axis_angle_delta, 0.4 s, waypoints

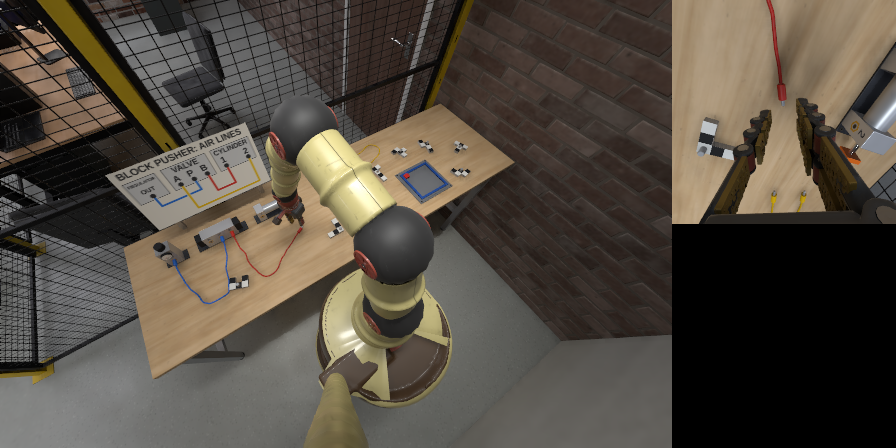R 545 -3 112, 12 -8 -99, 92 39 7, 30. Base. Camera 32 155 1035, 39 -27 -88, -57 -82 0

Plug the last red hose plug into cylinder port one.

position: -0.2 -0.7 0.0; rotation: -0.88 0.35 -0.34 0.9
base: 0.0 0.0 0.0
